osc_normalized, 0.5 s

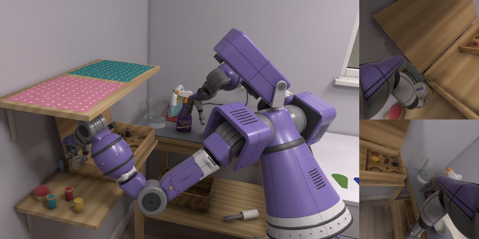R 413 76 183, 0 0 -100, 100 0 0, 96, tips 15 -12 123, 21 106 124, 4 106 125, -13 107 122. L 454 566 107, 15 -4 -99, -94 -32 -13, 36, tips 15 -21 124, 24 -71 126, 6 -73 125, -10 -42 56. Base. Camera -486 836 676, 73 -56 -40, -58 -81 6

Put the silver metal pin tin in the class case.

[0.000, 0.000, 0.000, 0.000, 0.000, 0.000, -1.00, 0.000, 0.000, 0.000, 0.000, 0.000, 0.000, 0.000, 0.000, 0.000, 0.000, 0.000, 0.000, 0.145, -0.519, 0.024, 0.010, -0.013, -0.049, 0.58, 0.000, -0.007, 0.000, 0.000, 0.013, 0.000, 0.000, 0.013, 0.000, -0.006, -0.012, -0.004, 0.000, 0.000, 0.000]
